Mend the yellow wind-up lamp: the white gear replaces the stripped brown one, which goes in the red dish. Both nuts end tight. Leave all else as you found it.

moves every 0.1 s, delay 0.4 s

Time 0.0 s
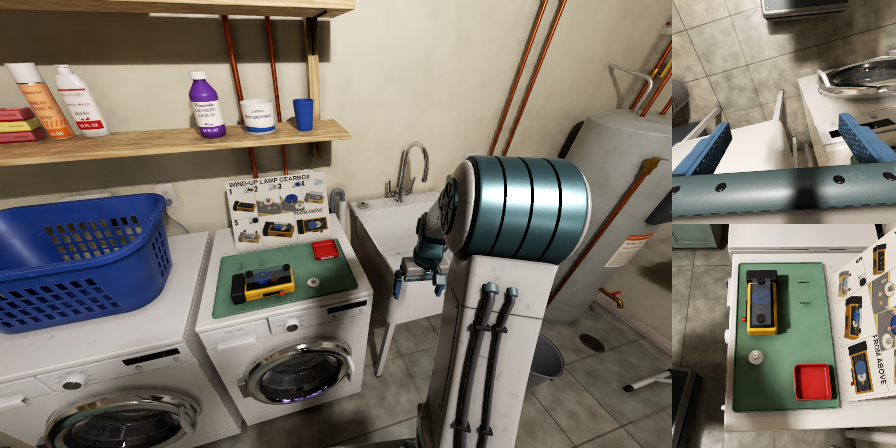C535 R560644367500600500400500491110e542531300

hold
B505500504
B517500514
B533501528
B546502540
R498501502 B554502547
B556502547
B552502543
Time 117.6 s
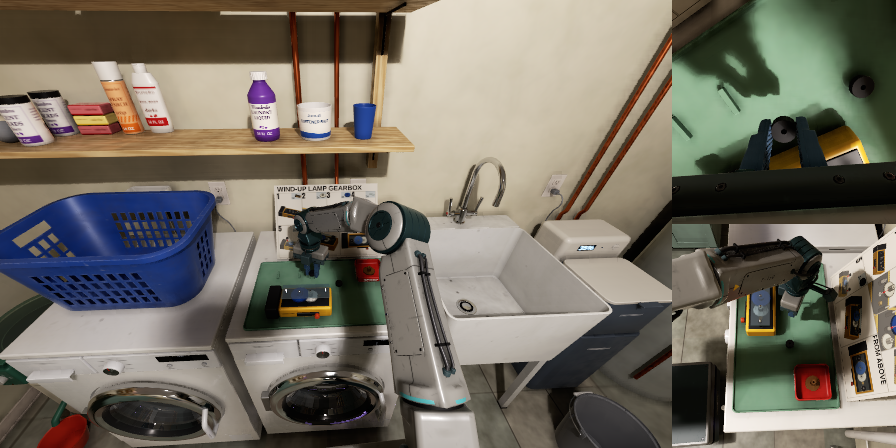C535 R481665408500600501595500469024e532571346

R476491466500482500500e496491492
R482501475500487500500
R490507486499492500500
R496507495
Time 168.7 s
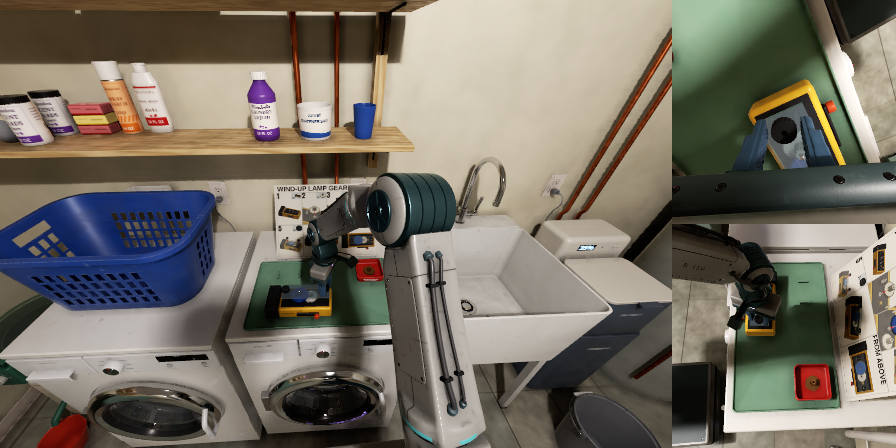C535 R495658385500600500477500403033e528545323

R500501500500441500500
R500500500500445500500
R500500500500465500500
R500500500
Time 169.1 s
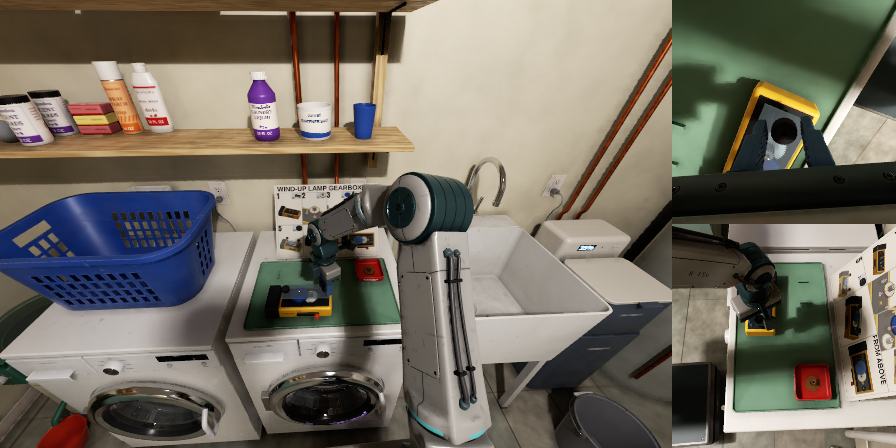C535 R495658385500600500560500420033e535547326

R500500500500498500500
hold
hold
R500500499500509500481
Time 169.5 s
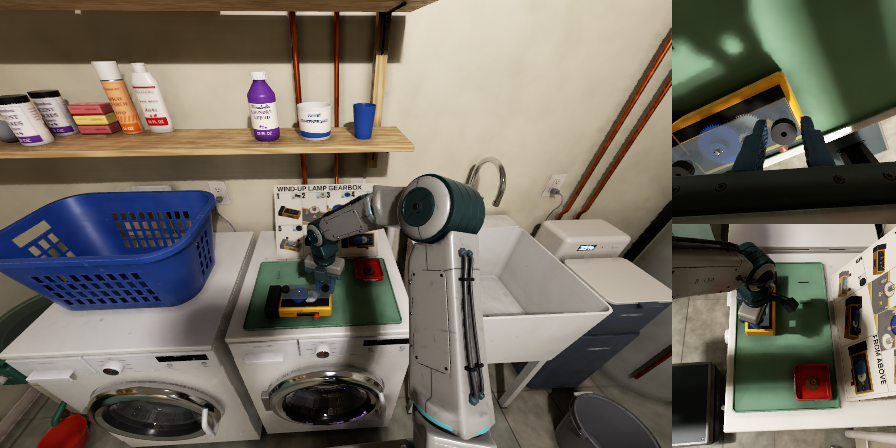C535 R495658385500600500596500471033e541549329

R500500499500520500500
R500500500500537500500
R500500500500552500500
R500500500501560500500
R500500500501562500500
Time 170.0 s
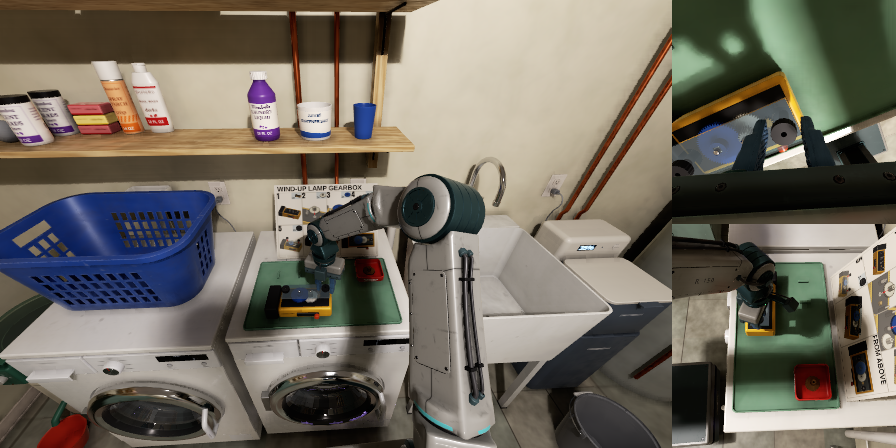C535 R495658384500600500593500463025e541549329

R500500500500562500500
R500500500500562500500
R500499500500562500500
R500499500500562500500
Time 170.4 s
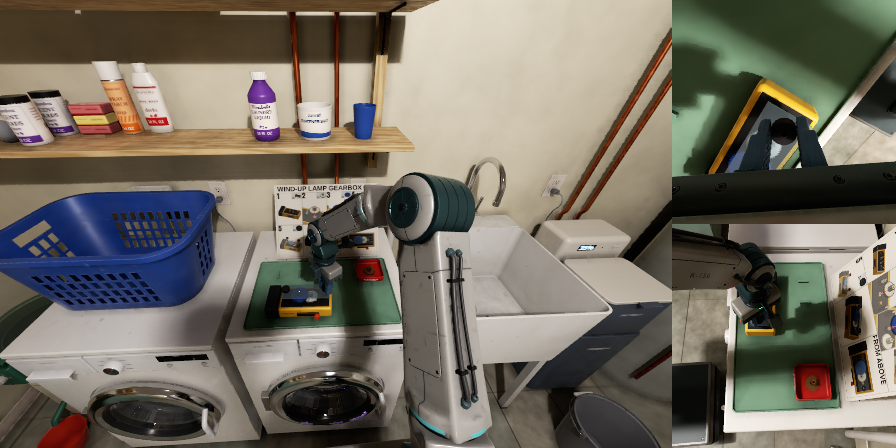C535 R495658385500600500553500415024e535547326

R499499500500562500500
R499499500500562500500
R499499501500562500500
R500499501500562500500
